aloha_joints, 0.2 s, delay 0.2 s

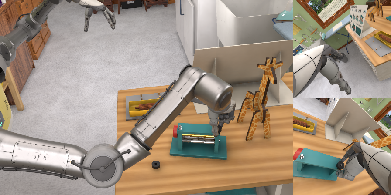R joints 64 24 -15 65 56 -88 -22, 817 -170 109, -1 0 -100, 64 77 -1, 18, tips 15 27 134, 15 76 136, 7 47 80, -11 43 71. L joints 15 82 22 130 82 -96 40, 491 463 266, 0 0 -100, -100 0 0, 104, tips 9 10 133, 25 -112 135, 6 -113 135, -11 -113 131. Torso joints 642. Camera 510 -903 758, 10 83 -55, 98 -17 -8
[0.264, 1.427, 0.389, 2.262, 1.431, -1.671, 0.698, 1.00, 0.009, 0.010, 0.133, 0.025, -0.112, 0.135, 0.006, -0.113, 0.135, -0.011, -0.113, 0.131, 1.122, 0.420, -0.259, 1.137, 0.973, -1.528, -0.383, 0.17, 0.015, 0.027, 0.134, 0.015, 0.076, 0.136, 0.007, 0.047, 0.080, -0.011, 0.043, 0.071, 0.642]

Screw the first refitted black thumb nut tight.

[0.257, 1.425, 0.401, 2.265, 1.434, -1.675, 0.696, 1.00, 0.009, 0.010, 0.133, 0.025, -0.112, 0.135, 0.006, -0.113, 0.135, -0.011, -0.113, 0.131, 1.167, 0.426, -0.257, 1.045, 1.071, -1.554, -0.556, 0.16, 0.015, 0.027, 0.134, 0.016, 0.073, 0.135, 0.007, 0.047, 0.080, -0.011, 0.043, 0.071, 0.642]
